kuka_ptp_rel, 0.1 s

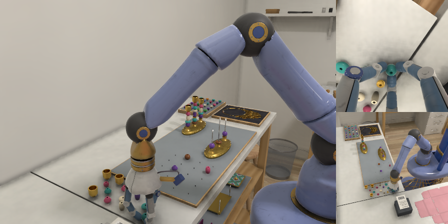R joints -19 35 17 102 -14 44 -44, 455 253 836, 0 0 -100, 5 100 0, 17, tips 0 -18 146, 14 8 146, -13 7 147. Torso joints 479. Base. Camera 92 715 1330, 50 -80 -33, -85 -53 0

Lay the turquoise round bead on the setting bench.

GRIP(20.5)
SET_thumb({thumb_x 0.0, thumb_y -3.2, thumb_z 1.2})
SET_index({index_x 3.1, index_y 2.2, index_z 1.1})
SET_middle({middle_x -3.0, middle_y 2.3, middle_z 1.1})
